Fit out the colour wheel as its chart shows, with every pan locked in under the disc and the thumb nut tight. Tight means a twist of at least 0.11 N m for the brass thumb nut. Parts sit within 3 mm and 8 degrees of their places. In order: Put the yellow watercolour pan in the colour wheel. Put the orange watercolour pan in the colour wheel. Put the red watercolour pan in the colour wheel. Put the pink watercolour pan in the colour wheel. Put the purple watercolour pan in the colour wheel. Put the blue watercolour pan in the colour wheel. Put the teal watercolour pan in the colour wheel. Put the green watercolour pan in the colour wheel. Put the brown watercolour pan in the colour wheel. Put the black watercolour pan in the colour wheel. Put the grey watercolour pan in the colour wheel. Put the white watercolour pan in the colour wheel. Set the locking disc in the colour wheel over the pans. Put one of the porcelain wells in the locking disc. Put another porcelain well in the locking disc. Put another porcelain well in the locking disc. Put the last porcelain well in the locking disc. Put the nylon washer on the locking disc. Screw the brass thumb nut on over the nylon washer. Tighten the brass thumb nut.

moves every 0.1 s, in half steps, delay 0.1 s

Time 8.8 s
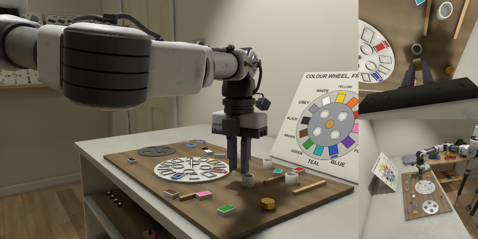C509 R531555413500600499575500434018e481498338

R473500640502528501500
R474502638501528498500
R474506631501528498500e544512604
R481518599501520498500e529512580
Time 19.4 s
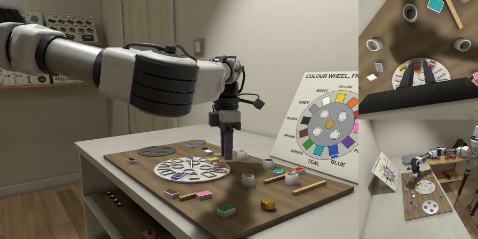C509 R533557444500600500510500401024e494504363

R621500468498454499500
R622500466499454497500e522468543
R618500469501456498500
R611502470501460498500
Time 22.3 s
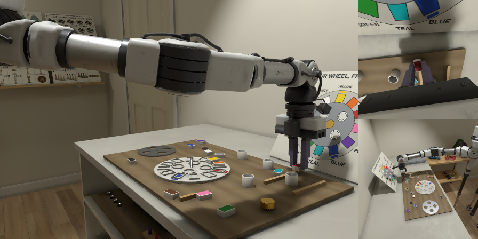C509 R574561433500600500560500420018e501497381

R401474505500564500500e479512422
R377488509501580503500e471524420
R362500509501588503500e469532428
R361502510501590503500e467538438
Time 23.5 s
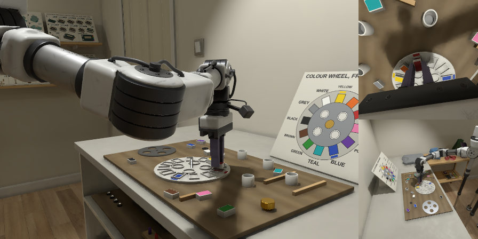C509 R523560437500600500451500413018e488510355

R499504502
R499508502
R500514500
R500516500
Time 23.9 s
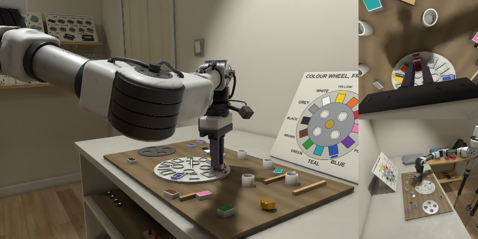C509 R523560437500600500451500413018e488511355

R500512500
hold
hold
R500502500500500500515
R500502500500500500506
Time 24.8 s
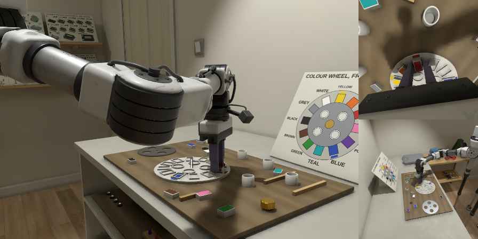C509 R523563437500600500451500413024e488512355

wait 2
R501480498500498500500
R498462490500492500500
R487458461500470500500e489472462
R476472427500446500506e467472429
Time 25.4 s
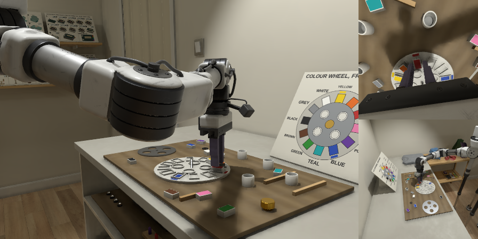C509 R522558436500600500455500411024e488510354

R469484395500426500500e444474406
R463494384500414500500e429476401
R462502381500412500500e419476403
R465506389499416502500
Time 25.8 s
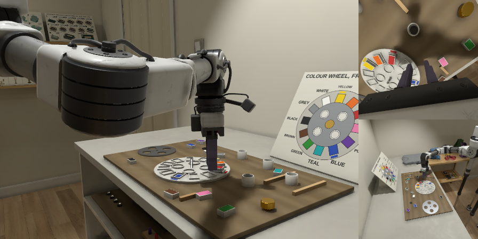C509 R516555415501600500505500400030e478505337

R474514418499438502500
R483520450499462502500
R494516480500482500500
R499508493
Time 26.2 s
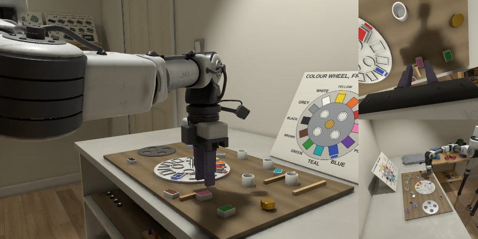C509 R511558401500600500542500409030e465503324

hold
hold
hold
R502512501499504502500
R502524501500506500500
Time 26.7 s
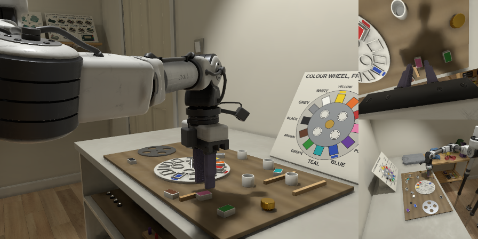C509 R511559400500600500543500410030e464503324

R502530501
R500526500498502499500
R500514500
R500506500500500500500
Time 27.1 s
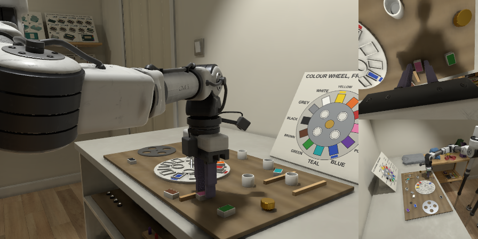C509 R512564400500600500541500409030e463506324

R500500500
R500500500500500500470
hold
R500500500
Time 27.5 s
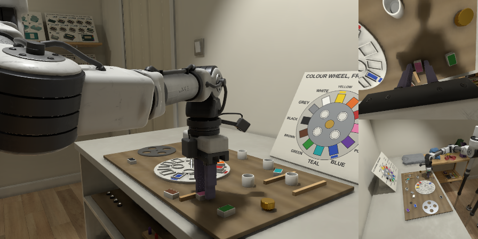C509 R512564400500600500541500409030e463506324

hold
hold
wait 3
R500480500
R501460503500504500500
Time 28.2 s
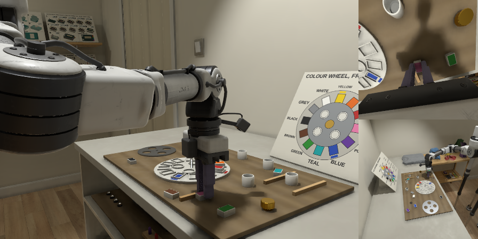C509 R511564400500600500541500409018e464506324

R503454512500518500500
R503464526500538500500e523490513
R507476543500560500500e534502527
R511486553500578500500e541514539
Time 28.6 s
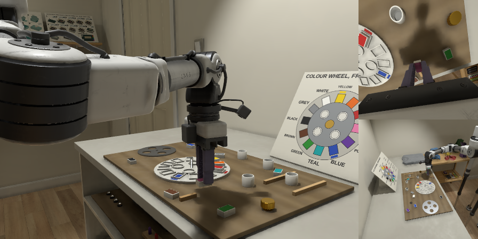C509 R512557403500600500529500404018e466504326

R512494560500586500500e543524546
R511500562500588500500e540526547
R511500562501588498500e541510545
R510504560501588498500e542490542
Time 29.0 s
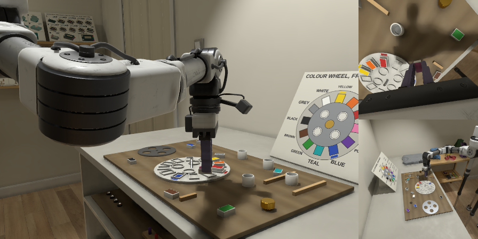C509 R514555414500600499473499404018e475507334

R511506558501586498500e538494542
R510512555502582501500e530512545
R507522541502560501500
R504526524500536500500
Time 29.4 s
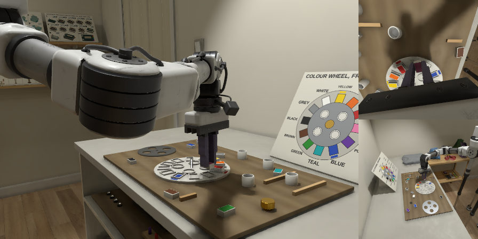C509 R516556426500600500424500435018e482507343

R502520510501516498500
hold
hold
hold
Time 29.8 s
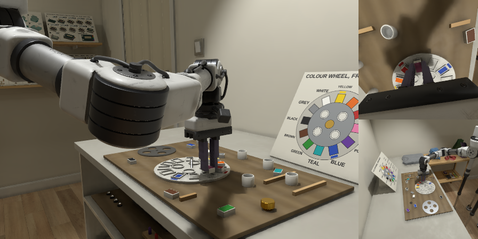C509 R517560429500600500414500449018e483510346

R500502500
R500506500
R500514500
R500516500
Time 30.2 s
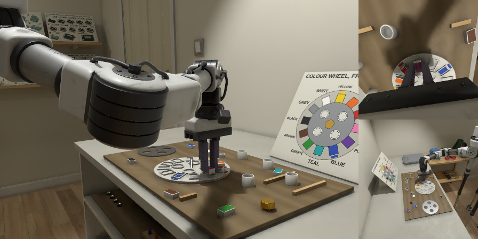C509 R517561429500600500414500448018e483511346

R500512500
hold
hold
R500502500499500502514
R500502500499500502506
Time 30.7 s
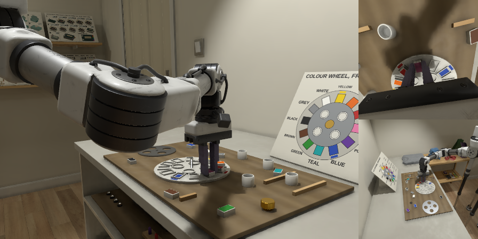C509 R517562429500600500414500448018e482512346

hold
hold
hold
hold
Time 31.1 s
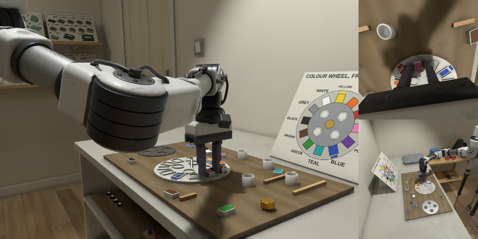C509 R517563429499600500414499448028e482512346

hold
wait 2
R501480503
R499462511
R502460543501496498500e531478534
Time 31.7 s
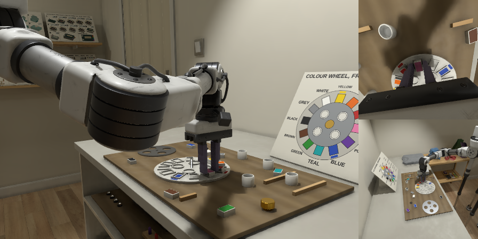C509 R517560429500600500414500448024e483511346

R502472580500490500506e548478564
R503486614500486500500e557482595
R502496629500484500500e554490611
R502500633500484500500e547490621
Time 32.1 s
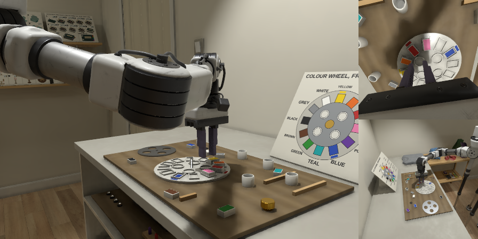C509 R517555446500600500418499443027e491507358

R504500634500484500500e540488624
R503500636501486498500e530486626
R503500636501486498500e520486628
R503500636501484498500e510484630
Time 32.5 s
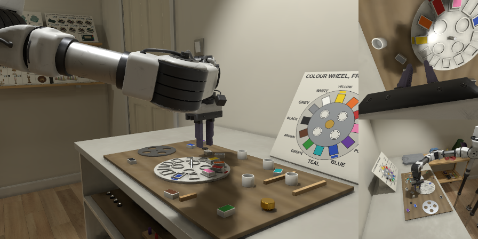C509 R518555473499600499424499434030e499505383

R503500636501484498500e501482631
R505500637503484499500e492478635
R506502635503484499500e482478635
R506504630501484498500e468478635
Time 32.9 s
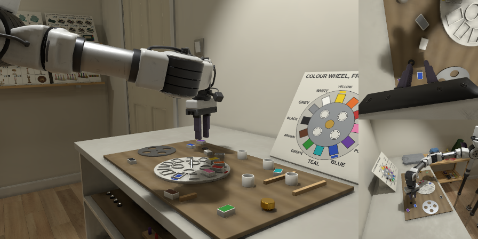C509 R518555500499600499432499426030e500501410

R503510623501486498500e457482630
R503520589501490498500e460492596
R503530550e472504555
R505524518503498499500e490506522
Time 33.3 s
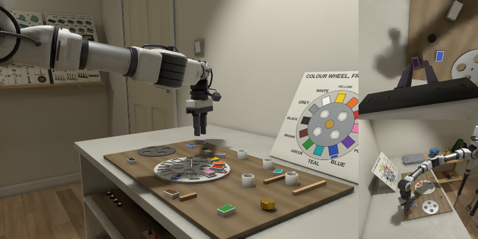C509 R519558522499600499439499421030e492498435

R504512506
hold
hold
hold
R499508497
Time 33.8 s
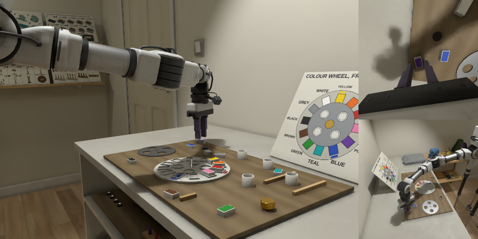C509 R519560523500600500439500421030e491499438

R499516497500502500500
R499522497
R500520500
R500512500
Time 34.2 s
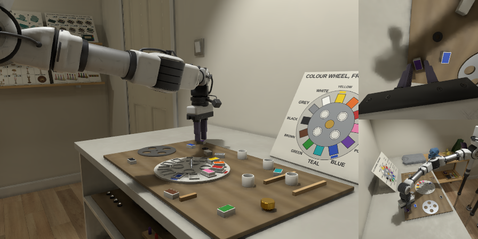C509 R519564523500600500438500421030e490500437

hold
hold
R500500500500500500470
hold
hold
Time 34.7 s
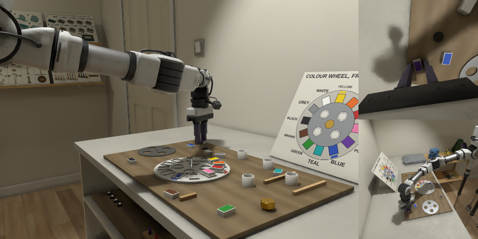C509 R519565523500600500439500421030e490501437

hold
hold
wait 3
R501476498
R500454491500494500500
